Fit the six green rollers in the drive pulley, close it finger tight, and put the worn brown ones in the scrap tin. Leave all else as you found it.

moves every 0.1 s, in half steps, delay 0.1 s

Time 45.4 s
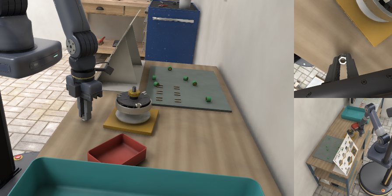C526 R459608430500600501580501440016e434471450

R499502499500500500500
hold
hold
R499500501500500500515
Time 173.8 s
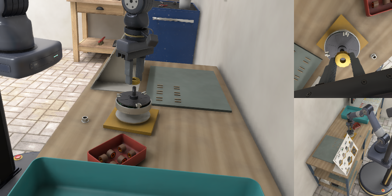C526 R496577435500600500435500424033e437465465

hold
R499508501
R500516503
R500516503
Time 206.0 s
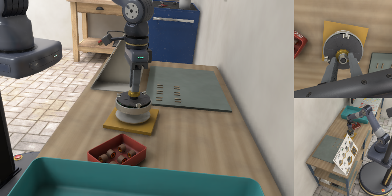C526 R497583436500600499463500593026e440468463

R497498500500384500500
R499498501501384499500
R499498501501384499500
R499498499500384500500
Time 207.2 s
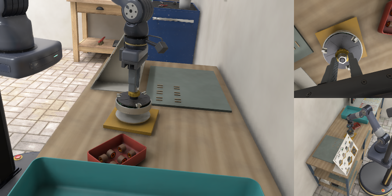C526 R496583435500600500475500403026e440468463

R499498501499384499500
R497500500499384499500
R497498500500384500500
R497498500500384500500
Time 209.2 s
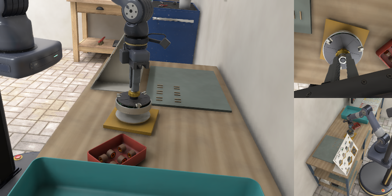C526 R496583435500600500535500406016e440468463

R497498500501616499500
R497500500501616499500
R497500500500618500500
R499500499500616500500
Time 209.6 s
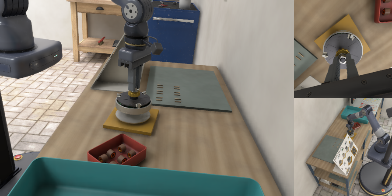C526 R496583436501600500442500419016e440468463

R497500497500616500500
R497500497500618500500
R497500497500618500500
R497500497500618500500
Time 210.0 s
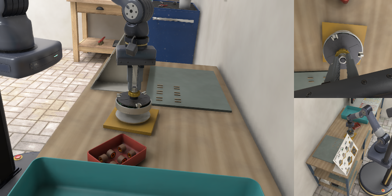C526 R496583436500600500400500492016e440468463

R497500497500616500500
R497500497500616500500
R497500497500618500500
R497500497500618500500
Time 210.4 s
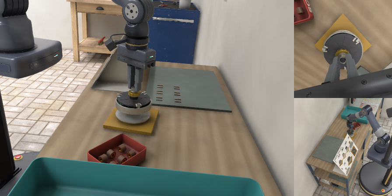C526 R497583436500600500430500571016e440468463

R496500499500616500500
R496500499500616500500
R496500499500610500500
R496500499500568500500
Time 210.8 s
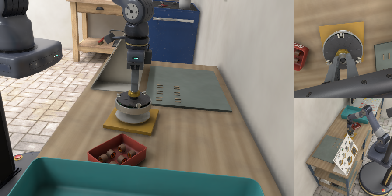C526 R497584436500600500509500600016e440468463

hold
R496500499500504500500
hold
hold
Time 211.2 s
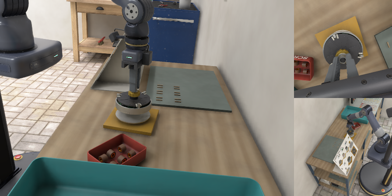C526 R497584436500600500530500596016e440468463

R496500499500498500514
R496500499500498500510
hold
hold
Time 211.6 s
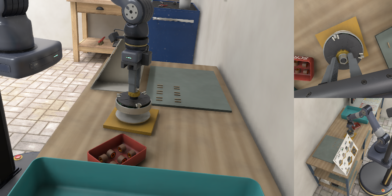C526 R496584435500600500529500596026e440468463

R499498501500492500500
R499498501500452500500
R497498500500408500500
R497498500500386500500
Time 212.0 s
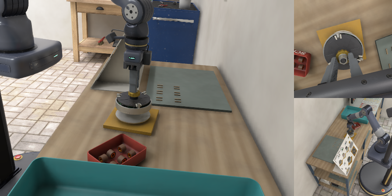C526 R496584436500600500505500600026e440468463

R497498500500382500500
R500498500501384499500
R500498500501384499500
R497498500500384500500
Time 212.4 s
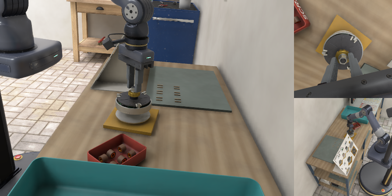C526 R496584435500600500427500568026e440468463

R497498500499384499500
R499498501500384500500
R497498500500382500500
R497500500500382500500
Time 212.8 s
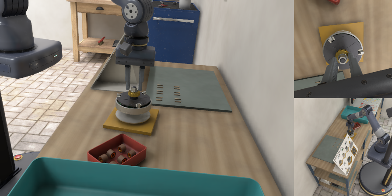C526 R496583436500600500401500488026e440468463

R499500499500384500500
R500500500500384500500
R499498501500384500500
R497498500500384500500
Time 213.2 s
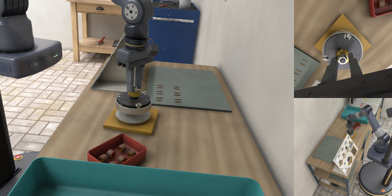C526 R497584435500600500446500416026e440468463

R499498499500384500500
R499498499500384500500
R499498501500384500500
R499498501500382500500
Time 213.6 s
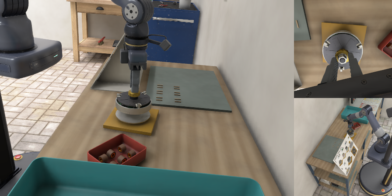C526 R497584435500600500518500402026e440468463

R499498501500382500500
R497500500500382500500
R497498500500384500500
R497498500500384500500
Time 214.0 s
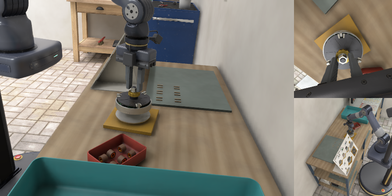C526 R497584435500600500587501451026e440468463

R499498499500392497474
R499500499501432499500
R497498500500476500500
hold
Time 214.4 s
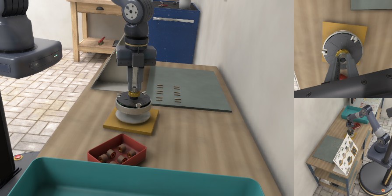C526 R497584435500600501597500523017e440468463

R497498500500508500500
R497498500500550500500
R497498500500594500500
R496498502500614500500
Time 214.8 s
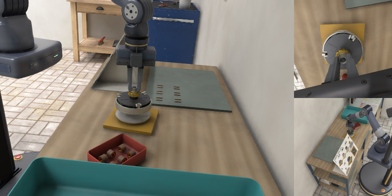C526 R497584435500600501600500498016e440468463

R499498501500616500500
R499498501500618500500
R499498501500620500500
R500498500500620500500
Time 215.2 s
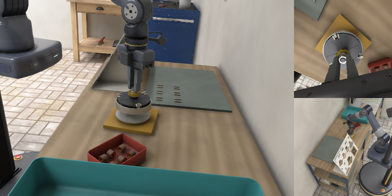C526 R497584435500600500562500422016e440468463

R500498500500618500500
R500498500500618500500
R500498500500618500500
R499498499500618500500
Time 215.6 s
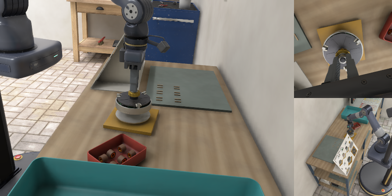C526 R496584436500600500480500402016e440468463

R499498499500620500500
R499498499500618500500
R499498499500618500500
R499498499500618500500
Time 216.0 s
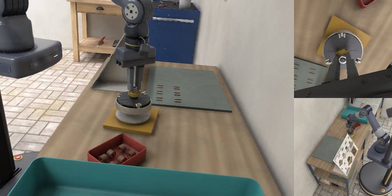C526 R496584436500600500412500453016e440468463

R497498497500620500500
R497500497500618500500
R497500497500618500500
R497500497500618500500
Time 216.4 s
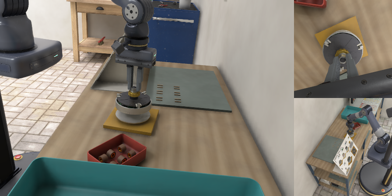C526 R497584436500600500404500529016e440468463

R497498497500614500500
R497498497500592500500
R496498499500570500500
R496498499500558500500
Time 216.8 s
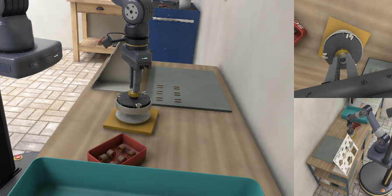C526 R497584436500600500460500591016e440468463

R496498499500556500500
R496498499500558500500
R494498500499554501500
R497498500499534501500
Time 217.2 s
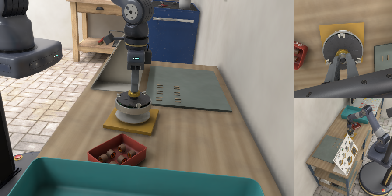C526 R497584436500600500495500600017e440468463

R497498500
hold
hold
R497498500501502499516
hold
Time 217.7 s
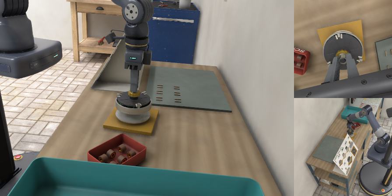C526 R497584436500600500510500600018e440468463

hold
hold
hold
hold
R499490501
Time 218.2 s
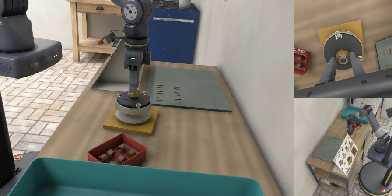C526 R496584436500600500510500599034e440468463

R499474501
R493454502
R486432503
R475420509500500500540
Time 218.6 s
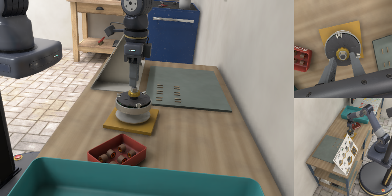C526 R496577436500600500510500599034e437466464

R462418517500500500540
R459432519499500501540
R466450515499500501540
R480472509501500501540
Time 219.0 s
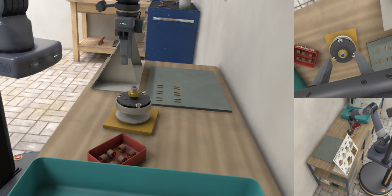C526 R489561439500600499510501599059e427456470

R492488503501500501540
R497498500500500500537
hold
hold
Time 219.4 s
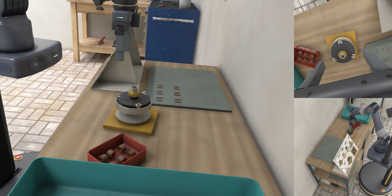C526 R487559440500600500510500599095e424453471

hold
hold
hold
hold
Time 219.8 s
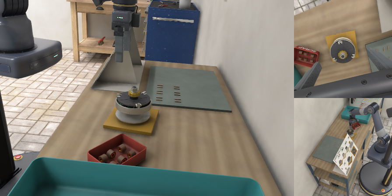C526 R487559440500600500510500599110e424453471

hold
hold
hold
hold
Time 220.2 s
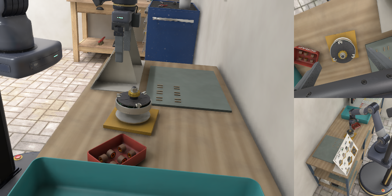C526 R487559440500600500510500599110e424453471

hold
hold
hold
hold
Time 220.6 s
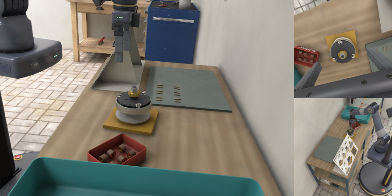C526 R487559440500600500510500599110e424453471

done
